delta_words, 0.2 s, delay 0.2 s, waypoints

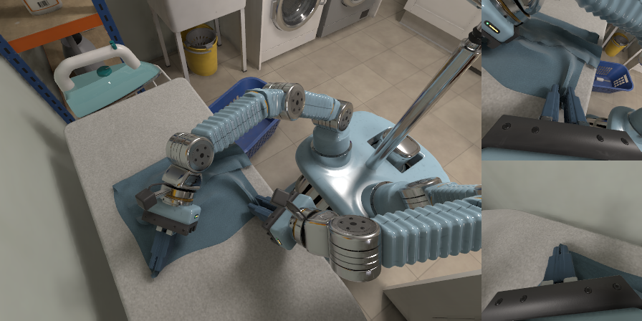R -170 525 86, -29 49 -82, -94 1 33, 2. L 29 525 199, -58 63 52, 67 0 74, 15. Camera 1424, -2 86 51, 100 2 0

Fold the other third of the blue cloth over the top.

R down 4 near 2 tipaway 0 close 2 L left 4 down 4 near 4 tipaway 0 close 8
